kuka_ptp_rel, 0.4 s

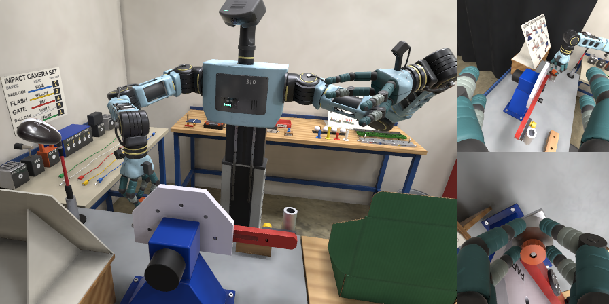R joints 75 35 -74 78 76 -95 -118, 555 -196 1054, 0 0 -100, -93 37 0, 13, tips 19 -15 131, 19 15 131, -19 22 133, -19 -21 132. L joints 65 64 -27 79 129 -81 54, 542 305 1379, 39 -87 -30, -87 -45 20, 112, tips 18 66 131, 19 -66 131, -19 -66 131, -19 66 131. Torso joints 822. Base. Camera 1203 191 1513, -90 -19 -39, -22 97 4

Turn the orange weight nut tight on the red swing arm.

R: PTP_REL {A1 -3.34, A2 -0.67, A3 4.20, A4 3.23, A5 -2.99, A6 -2.31, A7 51.92}
R: GRIP(0.0)
R: SET_thumb({thumb_x 0.3, thumb_y 25.2, thumb_z -13.1})
R: SET_index({index_x 0.0, index_y -36.0, index_z -21.3})
R: SET_middle({middle_x 0.0, middle_y -38.1, middle_z -26.5})
R: SET_ring({ring_x 0.0, ring_y 37.9, ring_z -25.4})
